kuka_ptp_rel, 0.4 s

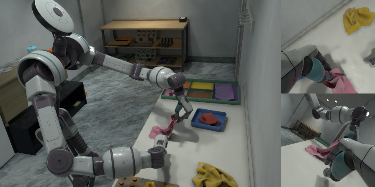R joints 47 42 -42 83 122 -61 -85, 660 -142 64, 5 56 -83, 7 83 56, 10, tips 21 42 153, 30 73 155, 6 73 154. L joints 73 24 -59 86 51 -94 43, 738 40 151, -42 5 -91, -90 10 42, 0, tips 23 -50 154, 31 -66 156, 6 -61 155. Torso joints 531. Base. Camera 842 -1306 1024, -21 87 -45, 98 20 -7

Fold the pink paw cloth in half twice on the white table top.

R: PTP_REL {A1 0.24, A2 0.16, A3 -0.25, A4 0.26, A5 -0.48, A6 0.14, A7 0.59}
R: GRIP(9.8)
L: PTP_REL {A1 1.52, A2 -3.67, A3 -1.29, A4 -10.63, A5 1.08, A6 3.44, A7 -4.42}
